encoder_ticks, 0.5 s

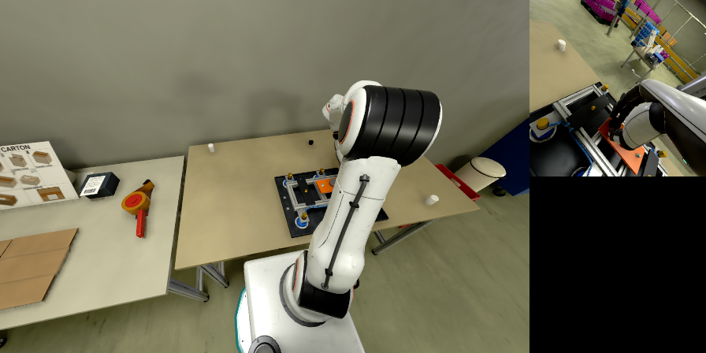R joints 25 18 103 -59 105 110, 414 -286 136, 0 -1 -100, -94 -35 0, 21, tips 21 45 176, 34 87 178, 9 88 178, -14 58 86, -30 57 78. Torso joints 514. Base. Camera 17 141 725, 62 -12 -78, -19 -98 0
2330,2254,3226,1381,3238,3305,21,21,45,176,34,87,178,9,88,178,-14,58,86,-30,57,78,514,0,0,2048

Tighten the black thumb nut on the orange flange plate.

2438,2366,3063,1503,3458,3529,6,22,51,175,34,84,177,9,86,177,-14,59,82,-30,59,74,514,0,0,2048
